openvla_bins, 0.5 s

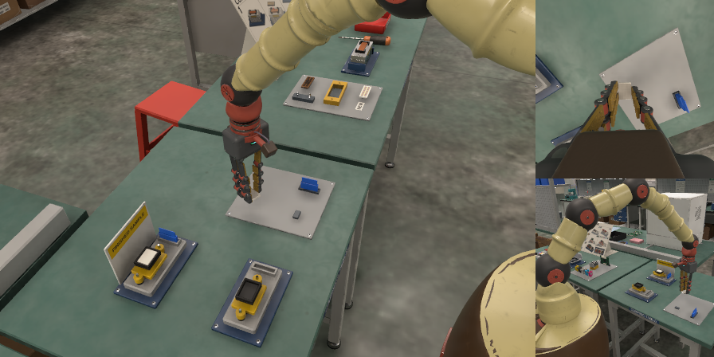R -40 23 1052, 4 74 67, 76 -46 47, 26. Camera 792, -4 -74 -67

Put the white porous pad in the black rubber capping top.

128 141 68 131 173 168 40
